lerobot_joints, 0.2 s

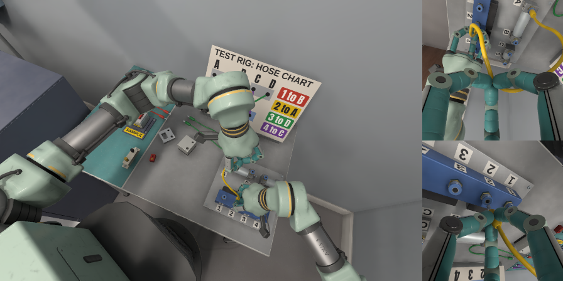R joints 74 39 -77 112 -122 97 112, 443 -100 104, -5 31 -95, -32 90 31, 6, tips 0 -7 145, 11 4 147, -13 5 146. L joints 85 14 -58 102 -139 127 103, 476 -32 284, 11 -32 -94, 45 86 -24, 2, tips 0 9 134, 8 -5 134, -7 -6 134. Torso joints 379. Base. Camera 244 -64 765, 40 25 -88, 66 -75 9
{"right_j1.pos": 73.9, "right_j2.pos": 39.0, "right_j3.pos": -77.3, "right_j4.pos": 112.1, "right_j5.pos": -121.8, "right_j6.pos": 96.9, "right_j7.pos": 112.1, "right_grip.pos": 4, "right_thumb_x.pos": 0.0, "right_thumb_y.pos": -7.0, "right_thumb_z.pos": 145.4, "right_index_x.pos": 10.8, "right_index_y.pos": 4.2, "right_index_z.pos": 146.6, "right_middle_x.pos": -13.0, "right_middle_y.pos": 5.4, "right_middle_z.pos": 146.4, "left_j1.pos": 85.0, "left_j2.pos": 14.0, "left_j3.pos": -58.2, "left_j4.pos": 101.8, "left_j5.pos": -139.5, "left_j6.pos": 127.3, "left_j7.pos": 103.2, "left_grip.pos": 2, "left_thumb_x.pos": 0.0, "left_thumb_y.pos": 9.0, "left_thumb_z.pos": 134.0, "left_index_x.pos": 7.9, "left_index_y.pos": -5.0, "left_index_z.pos": 134.0, "left_middle_x.pos": -6.8, "left_middle_y.pos": -5.8, "left_middle_z.pos": 133.9, "t1.pos": 379.0, "forward.pos": 0.0, "left.pos": 0.0, "turn_left.pos": 0.0}

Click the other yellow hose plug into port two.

{"right_j1.pos": 73.6, "right_j2.pos": 39.1, "right_j3.pos": -77.0, "right_j4.pos": 110.9, "right_j5.pos": -120.3, "right_j6.pos": 97.1, "right_j7.pos": 110.8, "right_grip.pos": 0, "right_thumb_x.pos": 0.0, "right_thumb_y.pos": 2.0, "right_thumb_z.pos": 140.4, "right_index_x.pos": -7.1, "right_index_y.pos": -3.6, "right_index_z.pos": 135.7, "right_middle_x.pos": 4.5, "right_middle_y.pos": -2.3, "right_middle_z.pos": 136.4, "left_j1.pos": 85.0, "left_j2.pos": 14.0, "left_j3.pos": -58.2, "left_j4.pos": 101.8, "left_j5.pos": -139.5, "left_j6.pos": 127.3, "left_j7.pos": 103.2, "left_grip.pos": 0, "left_thumb_x.pos": 0.0, "left_thumb_y.pos": -0.9, "left_thumb_z.pos": 126.7, "left_index_x.pos": -4.4, "left_index_y.pos": 2.4, "left_index_z.pos": 123.7, "left_middle_x.pos": 4.6, "left_middle_y.pos": 2.6, "left_middle_z.pos": 123.6, "t1.pos": 378.9, "forward.pos": 0.0, "left.pos": 0.0, "turn_left.pos": 0.0}
